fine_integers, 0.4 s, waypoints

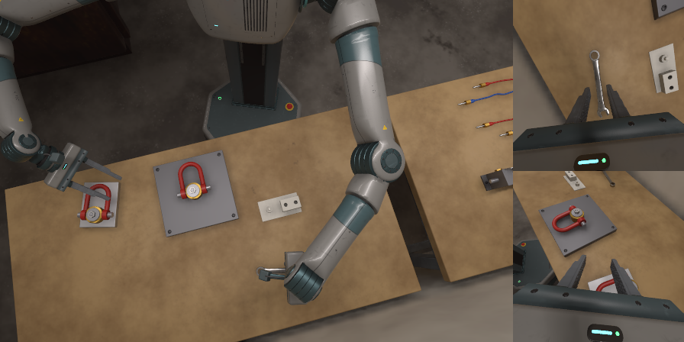R 584 -357 985, 20 61 -76, 95 -31 0, 60. L 768 225 954, 1 -3 -100, -98 -17 -1, 39. Camera 694 118 1976, -22 -3 -98, -13 99 0
58414,-35689,98523,-21195,-15454,-7790,5999,76774,22464,95399,23960,-20099,434,3908

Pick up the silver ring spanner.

58400,-35636,98555,-21195,-15460,-7791,5999,77069,22684,87325,23747,-20575,37,3908
